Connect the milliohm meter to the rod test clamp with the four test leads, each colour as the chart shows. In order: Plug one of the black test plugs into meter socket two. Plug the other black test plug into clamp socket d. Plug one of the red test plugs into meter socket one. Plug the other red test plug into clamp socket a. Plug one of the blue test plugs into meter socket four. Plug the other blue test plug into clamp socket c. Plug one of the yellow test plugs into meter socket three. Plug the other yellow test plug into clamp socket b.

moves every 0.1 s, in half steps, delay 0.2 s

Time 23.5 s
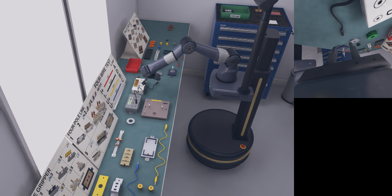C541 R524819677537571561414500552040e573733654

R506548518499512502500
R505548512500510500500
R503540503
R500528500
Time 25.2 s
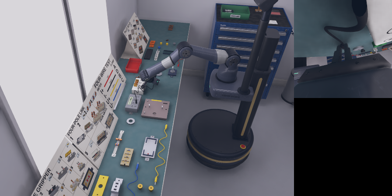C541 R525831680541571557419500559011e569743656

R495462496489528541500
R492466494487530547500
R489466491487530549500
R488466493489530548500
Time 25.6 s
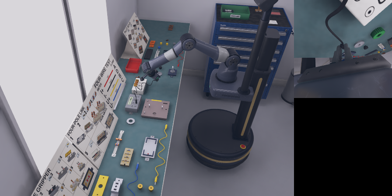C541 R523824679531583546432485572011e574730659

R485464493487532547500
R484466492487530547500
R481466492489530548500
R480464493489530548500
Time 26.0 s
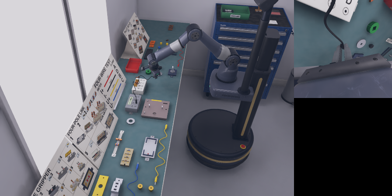C541 R520817677508594533459473587011e583714663

R477466496487530547500
R472468500487530547500
R466474500489530548500
R462480502489532548500
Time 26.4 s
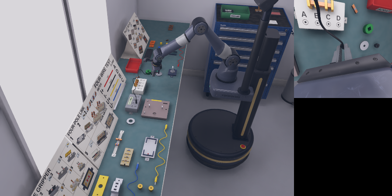C541 R515810676481595526490472596011e592703665

R458488507489532548500
R458494509488530545500
R468500507491522536500
R478504505494516529500
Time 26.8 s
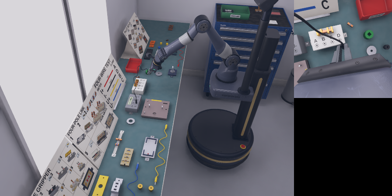C541 R506807677455585526521483596011e596700665

R483506504495516525500
R485508503494516523500
R485522506493512520500
R488538505496510517500
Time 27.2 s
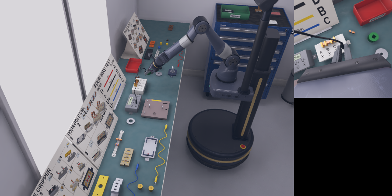C541 R501808678441576528536494593011e594701665

R493536502
R498522499
R502510501
hold
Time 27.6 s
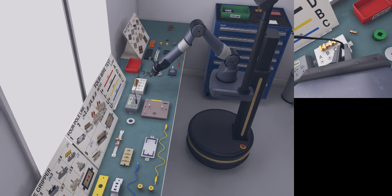C541 R498815678436571530542500591011e589707664

hold
R502498501
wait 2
R502504501
R504510501
R504514501
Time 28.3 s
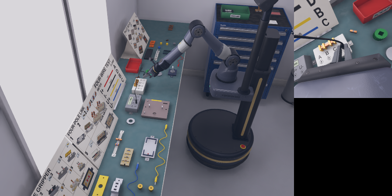C541 R498816678436571530542500591011e588708664

R503514500
R501516498
R503522500
R503524500
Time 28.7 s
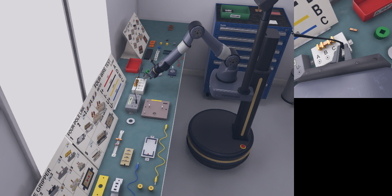C541 R498819678436570530542500591011e586709664

R503524503
R503524503
R504518501
R504508501
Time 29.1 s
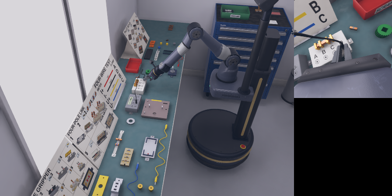C541 R498822678435570530542500591011e584712663

R504498501
R504494501
R504494501498500499500
hold
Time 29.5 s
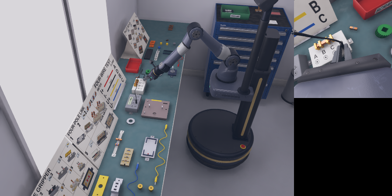C541 R498822678435570530542500591011e585711664

hold
R504496501500500500514
R506496499500500500511
R514486496
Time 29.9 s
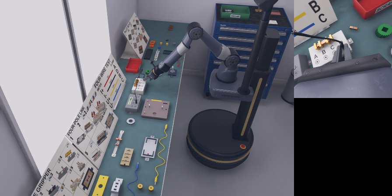C541 R498822678436571530542500591011e585711664

R526472491498502499516
R544454487493506496500
R560448487485510493500
R558460502479514491500
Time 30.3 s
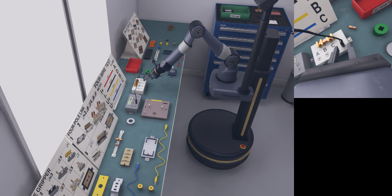C541 R503818677437571530543501590033e587708663

R549480520478516489500
R545490530476516488500
R545492530476516488500
R541496532478516489500
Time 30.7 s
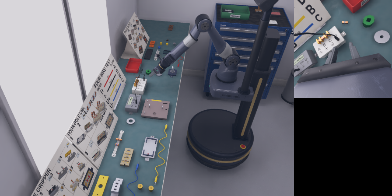C541 R514811678445580525552510584039e597698665

R536502535479514488500
R536504538477514486500
R538502542476516488500
R549504554469522484500
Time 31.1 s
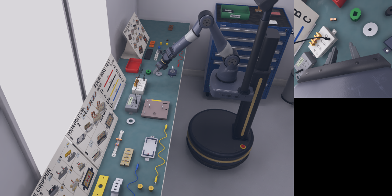C541 R522811685455588516563518576039e602694671

R560506566460528480500
R565504572455530478500
R566504573454530477500
R565502572454530477500
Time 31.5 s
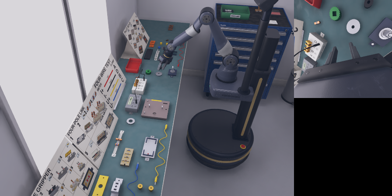C541 R533812698468595500578526557039e605693681

R563500571455530478500
R564500574455532478500
R564502574457532477500
R565502572457530477500
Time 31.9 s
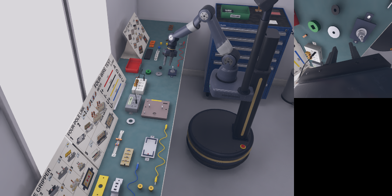C541 R547812714481594473592527528039e608695696

R565502575457530477500
R564504574457530477500
R559510567460528480500
R550520555464524483500
